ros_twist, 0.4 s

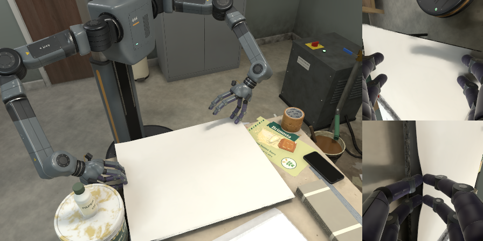R 346 -561 57, 47 53 -71, 47 53 71, 0, tips 21 -7 177, 22 10 177, -22 8 177, -22 -9 178. L 592 -42 98, -41 -50 -76, 49 59 -64, 140, tips 22 79 176, 22 -80 176, -22 -80 176, -22 79 176. Camera 925 -1021 967, -38 64 -66, 88 47 -5

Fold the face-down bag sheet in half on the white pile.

right_twist: {linear: {x: 0.000, y: 0.000, z: 0.000}, angular: {x: 0.00, y: 0.00, z: 0.00}}
right_gripper: {position: 0.000}
right_thumb: {thumb_x: 0.000, thumb_y: 0.000, thumb_z: 0.000}
right_index: {index_x: 0.000, index_y: 0.000, index_z: 0.000}
right_middle: {middle_x: 0.000, middle_y: 0.000, middle_z: 0.000}
right_ring: {ring_x: 0.000, ring_y: 0.000, ring_z: 0.000}
left_twist: {linear: {x: 0.032, y: -0.015, z: -0.002}, angular: {x: 0.01, y: 0.00, z: -0.07}}
left_gripper: {position: 0.140}
left_thumb: {thumb_x: 0.000, thumb_y: 0.000, thumb_z: 0.000}
left_index: {index_x: 0.000, index_y: 0.000, index_z: 0.000}
left_middle: {middle_x: 0.000, middle_y: 0.000, middle_z: 0.000}
left_ring: {ring_x: 0.000, ring_y: 0.000, ring_z: 0.000}
